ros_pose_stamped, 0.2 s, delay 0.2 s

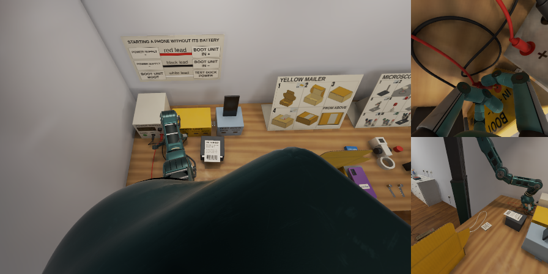R 489 -206 28, 24 -24 -94, 65 -68 34, 21, tips 0 29 104, 11 6 136, -13 8 135. Base. Head -42 62. Camera 79 -44 861, 35 -31 -88, -67 -74 0
pose: {position: {x: 0.4888, y: -0.2064, z: 0.0282}, orientation: {x: 0.914, y: 0.368, z: 0.070, w: 0.158}}
gripper: {position: 0.0213}
thumb: {thumb_x: 0.0000, thumb_y: 0.0292, thumb_z: 0.1037}
index: {index_x: 0.0109, index_y: 0.0063, index_z: 0.1355}
middle: {middle_x: -0.0131, middle_y: 0.0075, middle_z: 0.1350}
base: {forward: 0.0000, left: 0.0000, turn_left: 0.000}
head: {pan: -0.732, tilt: 1.081}

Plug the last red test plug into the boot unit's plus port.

pose: {position: {x: 0.4886, y: -0.2072, z: 0.0285}, orientation: {x: 0.917, y: 0.364, z: 0.063, w: 0.149}}
gripper: {position: 0.0066}
thumb: {thumb_x: 0.0000, thumb_y: 0.0291, thumb_z: 0.1038}
index: {index_x: 0.0022, index_y: 0.0016, index_z: 0.1290}
middle: {middle_x: -0.0046, middle_y: 0.0030, middle_z: 0.1286}
head: {pan: -0.729, tilt: 1.081}
